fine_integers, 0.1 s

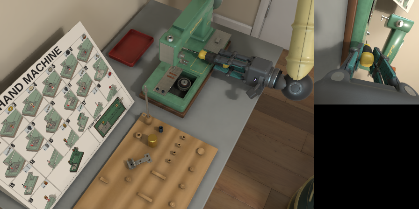R 743 -120 74, 97 -23 -8, 8 -2 100, 28. Base. Camera 727 606 840, 17 -54 -82, -96 -30 -1
74349,-12044,7355,13771,10932,10045,2755,0,0,0

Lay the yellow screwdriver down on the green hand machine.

74367,-12070,6727,13740,10768,10046,4672,14,4,7
